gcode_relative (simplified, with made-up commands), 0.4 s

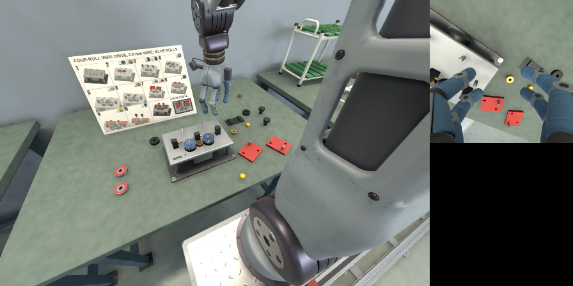R 730 -32 151, 5 -7 -100, 61 -79 9, 65, tips 18 -45 147, 18 37 147, -18 38 147, -18 -38 147. Base. Head -24 48. Camera 316 158 443, 61 -27 -74, -41 -91 0

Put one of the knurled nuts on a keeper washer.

G91 G1 X59.5 Y-67.4 Z-8.7 A-3.9 B1.7 C22.9 S41.5
M100 (thumb) 0.0 12.2 0.0
M100 (index) 0.0 -6.0 0.1
M100 (middle) 0.0 -7.6 0.1
M100 (ring) 0.0 6.7 0.1
